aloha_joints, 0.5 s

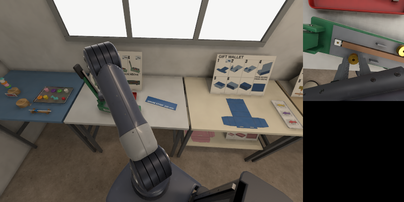R joints 22 57 75 0 48 -166, 541 -196 839, 0 0 -100, -59 -81 0, 24. Torso joints 530. Base. Camera -12 91 1551, 38 -51 -77, -80 -60 0
[0.387, 0.991, 1.311, -0.003, 0.840, -2.892, 0.22, 0.530, 0.000, 0.000, 0.000]

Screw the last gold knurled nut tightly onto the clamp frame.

[0.386, 0.998, 1.315, -0.007, 0.823, -2.671, 0.12, 0.530, 0.000, 0.000, 0.000]
